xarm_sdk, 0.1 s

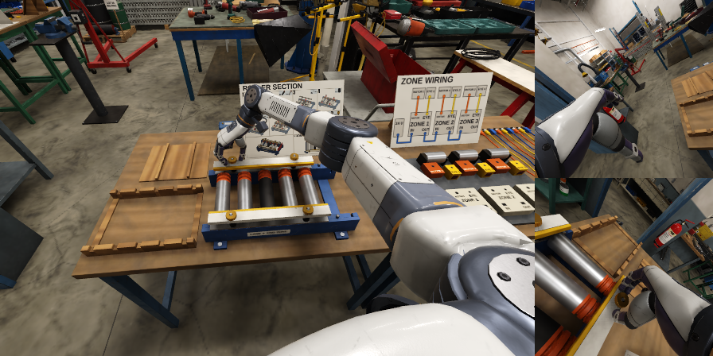R 700 -197 134, 0 0 -100, 21 98 0, 39, tips 15 20 124, 24 73 126, 7 73 125, -10 40 66, -21 40 59. L 441 396 484, 42 0 -91, -91 0 -42, 96, tips 15 12 123, 21 -106 124, 4 -106 125, -13 -107 122, -28 -104 102. Base. Camera 122 -36 658, 61 -31 -72, -45 -89 0
right.set_servo_cartesian([699.9, -197.2, 134.3, 179.8, -0.2, 168.1])
right.set_gripper_position(341)
right.move_thumb(15.2, 19.7, 124.3)
right.move_index(23.8, 73.3, 125.7)
right.move_middle(6.6, 73.2, 125.4)
right.move_ring(-10.2, 40.4, 65.7)
right.move_little(-21.1, 39.5, 59.1)
left.set_servo_cartesian([441.2, 395.9, 484.2, -155.0, 0.0, -90.1])
left.set_gripper_position(850)
left.move_thumb(15.0, 12.0, 123.1)
left.move_index(21.1, -105.7, 124.2)
left.move_middle(4.0, -106.2, 125.3)
left.move_ring(-12.6, -106.9, 121.5)
left.move_little(-28.2, -104.4, 102.2)
base.move(0.0, 0.0, 0.0)

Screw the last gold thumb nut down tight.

right.set_servo_cartesian([699.8, -197.9, 134.4, 180.0, -0.2, 167.9])
right.set_gripper_position(303)
right.move_thumb(15.2, 22.7, 124.3)
right.move_index(23.8, 68.3, 125.7)
right.move_middle(6.6, 69.2, 125.4)
right.move_ring(-10.3, 40.3, 65.3)
right.move_little(-20.8, 39.5, 59.1)
left.set_servo_cartesian([440.9, 395.4, 484.5, -155.0, 0.0, -90.1])
base.move(0.0, 0.1, 0.0)
